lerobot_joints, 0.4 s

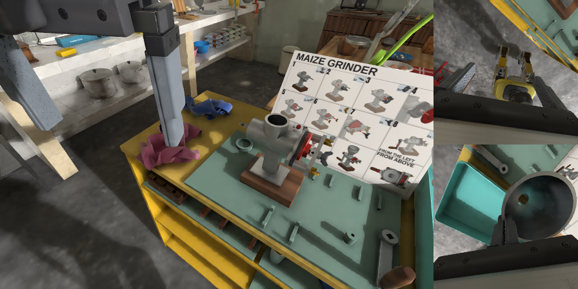R joints 134 78 -121 104 -79 96 -91, 392 -408 235, 6 2 -100, 90 43 6, 2. L joints 114 39 -61 123 -47 113 -82, 246 134 369, 0 0 -100, 0 -100 0, 110. Torso joints 431. Base. Camera 122 15 471, 73 13 -67, 18 -98 0
{"right_j1.pos": 133.5, "right_j2.pos": 78.1, "right_j3.pos": -120.8, "right_j4.pos": 103.6, "right_j5.pos": -79.2, "right_j6.pos": 96.2, "right_j7.pos": -91.2, "right_grip.pos": 2, "left_j1.pos": 114.2, "left_j2.pos": 38.6, "left_j3.pos": -61.1, "left_j4.pos": 122.6, "left_j5.pos": -47.0, "left_j6.pos": 112.7, "left_j7.pos": -81.8, "left_grip.pos": 100, "t1.pos": 430.9, "forward.pos": 0.0, "left.pos": 0.0, "turn_left.pos": 0.0}

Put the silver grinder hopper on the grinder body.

{"right_j1.pos": 133.6, "right_j2.pos": 78.4, "right_j3.pos": -120.6, "right_j4.pos": 103.7, "right_j5.pos": -79.4, "right_j6.pos": 96.1, "right_j7.pos": -91.3, "right_grip.pos": 0, "left_j1.pos": 114.3, "left_j2.pos": 38.4, "left_j3.pos": -61.2, "left_j4.pos": 122.6, "left_j5.pos": -47.0, "left_j6.pos": 112.7, "left_j7.pos": -81.6, "left_grip.pos": 100, "t1.pos": 431.0, "forward.pos": 0.0, "left.pos": 0.0, "turn_left.pos": -0.9}
